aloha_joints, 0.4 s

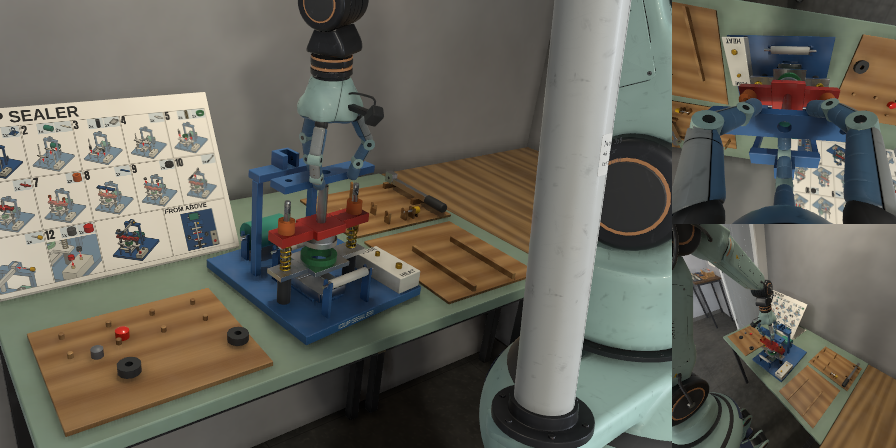R joints -17 10 116 -9 47 -43, 394 99 231, 3 -7 -100, 41 91 -5, 53, tips 0 -37 148, 31 19 145, -26 16 151. Torso joints 280. Base. Camera -325 650 571, 71 -57 -43, -60 -80 7
[-0.292, 0.180, 2.020, -0.161, 0.813, -0.745, 0.38, 0.000, -0.037, 0.148, 0.031, 0.019, 0.145, -0.026, 0.016, 0.151, 0.280, 0.000, 0.000, 0.000]

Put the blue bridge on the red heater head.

[-0.290, 0.185, 2.024, -0.160, 0.803, -0.746, 0.27, 0.000, -0.036, 0.148, 0.029, 0.020, 0.145, -0.021, 0.012, 0.150, 0.280, 0.000, 0.000, 0.000]
